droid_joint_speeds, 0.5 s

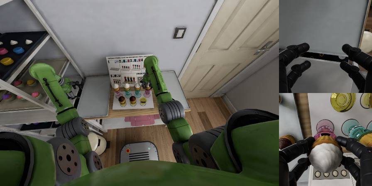R joints -9 1 76 28 45 -128 -33, 571 -123 158, 6 -1 -100, 4 100 0, 34, tips 19 -25 146, 18 25 147, -18 25 146, -18 -24 146. L joints 29 -7 79 50 63 -144 30, 510 407 229, 21 0 -98, -98 0 -21, 57, tips 18 36 147, 18 -36 147, -18 -36 147, -18 36 147. Torso joints 727. Base. Camera 104 -5 781, 54 -5 -84, -9 -100 0

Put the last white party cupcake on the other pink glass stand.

[0.00, -0.01, -0.02, 0.01, -0.02, 0.03, -0.02, 0.85, 0.000, 0.000, 0.000, 0.000, 0.000, 0.000, 0.000, 0.000, 0.000, 0.000, 0.000, 0.000, 0.00, 0.00, 0.00, 0.00, 0.00, 0.00, 0.00, 0.55, 0.000, 0.000, 0.000, 0.000, 0.000, 0.000, 0.000, 0.000, 0.000, 0.000, 0.000, 0.000, 0.000, 0.000, 0.000, 0.000]
